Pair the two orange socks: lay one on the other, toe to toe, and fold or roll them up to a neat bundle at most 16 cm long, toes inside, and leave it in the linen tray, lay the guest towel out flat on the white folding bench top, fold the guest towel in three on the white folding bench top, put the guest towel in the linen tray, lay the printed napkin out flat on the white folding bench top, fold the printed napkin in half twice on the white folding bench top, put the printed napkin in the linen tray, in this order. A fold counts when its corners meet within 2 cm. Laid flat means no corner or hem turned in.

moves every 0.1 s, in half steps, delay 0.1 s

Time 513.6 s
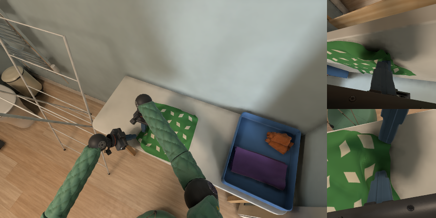C560 R451735348486592464408501538000e519670257 L443727337565566538450500586000e355697202

hold
L499496496
hold
hold
hold
L503496497
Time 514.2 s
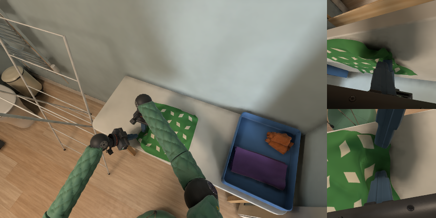C560 R451735348486592464408501538000e519670257 L443727337565566538450500586000e355697202

hold
hold
hold
R499502492 L463496478504500494500
R496502487 L429494458507500489500e447470448
R492500482 L421498452507500489500
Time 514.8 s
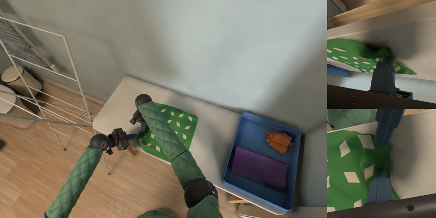C560 R451735347486592464408501538000e519670256 L438727335566564539450500586000e349694196

R491500480 L436502460507500489514
R492500482502500499500 L448504464505500490508
R492500482504500499500 L455506466504500492513e472478465
R491502480506500498500 L462508468504500494500
R491502480506500498500 L469510468504500494514
